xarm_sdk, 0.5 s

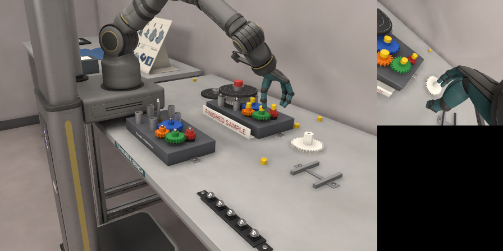R 336 -454 137, 0 1 -100, 98 -20 -1, 46, tips 13 10 105, 17 68 105, 3 68 106. Base. Camera -338 -1098 457, 48 78 -40, 85 -52 0
arm.set_servo_cartesian([336.3, -454.2, 137.2, -179.7, -0.3, 78.4])
arm.set_gripper_position(484)
arm.move_thumb(12.8, 9.9, 104.8)
arm.move_index(17.3, 68.4, 105.3)
arm.move_middle(3.2, 68.4, 105.6)
base.move(0.0, 0.0, 0.0)

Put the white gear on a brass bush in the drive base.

arm.set_servo_cartesian([429.5, -506.5, 88.7, -179.9, 0.0, 74.9])
arm.set_gripper_position(489)
arm.move_thumb(12.8, 9.8, 104.8)
arm.move_index(17.2, 68.5, 105.3)
arm.move_middle(3.3, 68.5, 105.5)
base.move(0.1, 0.0, 0.0)
